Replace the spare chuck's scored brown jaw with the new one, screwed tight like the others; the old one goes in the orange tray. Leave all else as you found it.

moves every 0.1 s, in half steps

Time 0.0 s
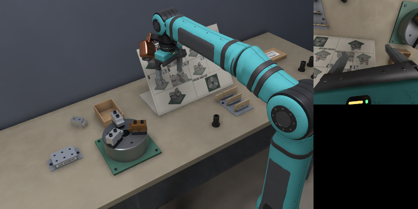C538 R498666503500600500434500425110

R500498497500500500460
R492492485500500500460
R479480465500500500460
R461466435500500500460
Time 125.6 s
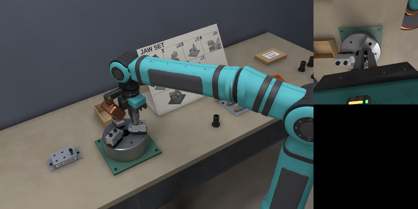C538 R464681456501600500557500418012

R500500497499640502500
R499500497499640502500
R499500497501640503500
R498500498502642502500
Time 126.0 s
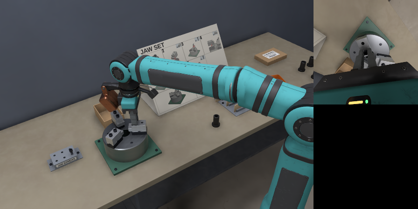C538 R464681456500600500479500402012

R500500498500642502500
R499500498500640500500
R499500498500640500500
R499500498500640500500
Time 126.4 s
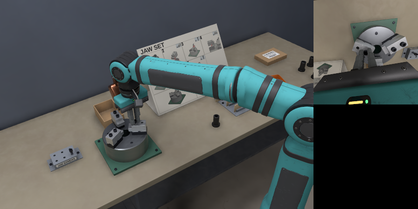C538 R464681456500600500420500440012

R498500499502640501500
R499500497502640501500
R500500498502640500500
R500500498500642500500
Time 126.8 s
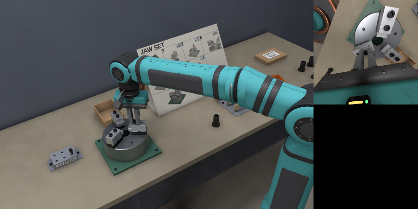C538 R464681456500600500404500527012

R500500498500640500500
R499498498500640500500
R501498497500640500500
R501498499500640500500
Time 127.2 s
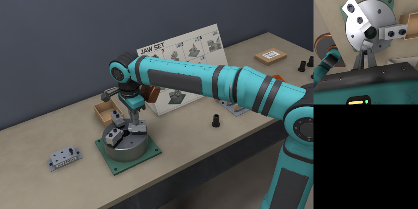C538 R464681456500600500453500588012

R501498498499640502500
R501498498499640502500
R500498498500616502500
R500498498500572500500
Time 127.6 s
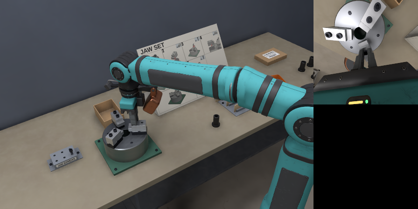C538 R464681456500600500526500596012

R502498498500532500514
R501498497500508500507
hold
hold
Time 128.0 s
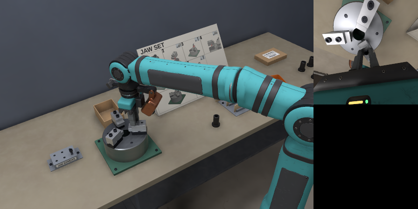C538 R464681456500600500534500594019

R502498499500476500500
R502498499500432500500
R502496499500392500500
R502496500500370500500
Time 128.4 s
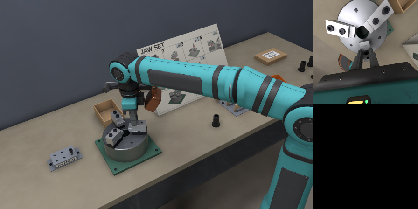C538 R464681456500600500494500600019

R502496498500364500500
R502498498500362500500
R501498498500360500500
R501498498500360500500
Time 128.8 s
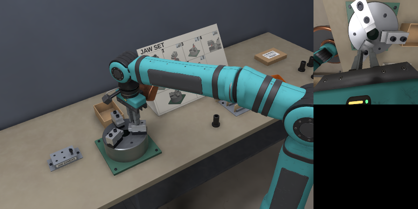C538 R464681456500600500424500564019

R501496499500360500500
R502496499500362500500
R502496499500362500500
R502498500500362500500
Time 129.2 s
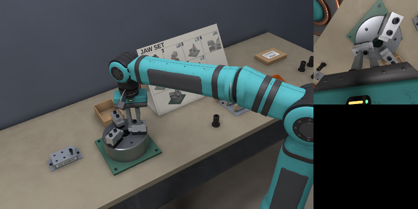C538 R464681456501600500401501489019

R502498500500360502500
R502498498500360502500
R503496499500360500500
R503496500500362500500
